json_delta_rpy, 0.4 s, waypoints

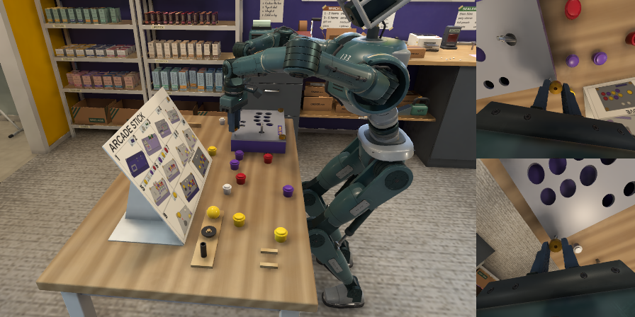R 493 -120 104, 0 0 -100, 27 96 0, 24. L 494 166 102, 0 0 -100, 44 90 0, 24. Base. Camera 378 1232 572, 8 -87 -49, -100 -10 0

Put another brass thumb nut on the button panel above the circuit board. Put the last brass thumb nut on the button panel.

{"right": {"position": {"x": 0.0, "y": 0.5, "z": -0.1}, "grip": 0.00}, "left": {"position": {"x": -1.3, "y": -13.2, "z": 0.0}, "rotation": {"roll": -0.3, "pitch": 0.2, "yaw": 5.3}, "grip": 0.00}, "base": {"forward": 0.1, "left": 0.1, "turn_left": 0.0}}
